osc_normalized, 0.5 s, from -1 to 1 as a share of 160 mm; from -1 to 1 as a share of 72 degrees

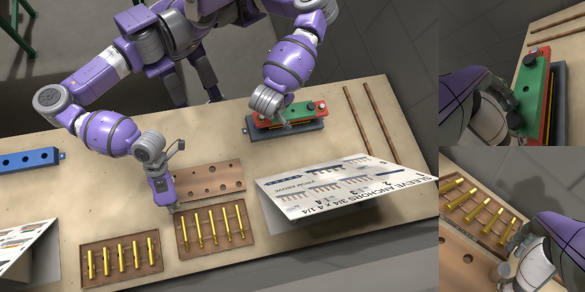R 504 -372 81, 0 0 -100, 94 -35 0, 41, tips 15 19 124, 24 75 125, 6 75 125, -10 40 66. L 472 58 139, 0 0 -100, 23 -97 0, 42, tips 15 -18 124, 24 -75 125, 7 -75 126, -10 -41 66. Base. Camera 657 -340 920, -23 21 -95, 56 82 4

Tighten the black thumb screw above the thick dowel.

[0.000, 0.000, 0.000, 0.000, 0.000, 0.000, 0.13, 0.000, 0.000, 0.000, 0.000, 0.000, 0.000, 0.000, 0.000, 0.000, 0.000, 0.000, 0.000, 0.000, -0.002, 0.000, 0.000, 0.000, 0.000, 0.69, 0.000, -0.093, 0.000, 0.000, 0.092, 0.001, -0.004, 0.081, 0.000, 0.000, 0.000, 0.000, 0.000, 0.000, 0.000]
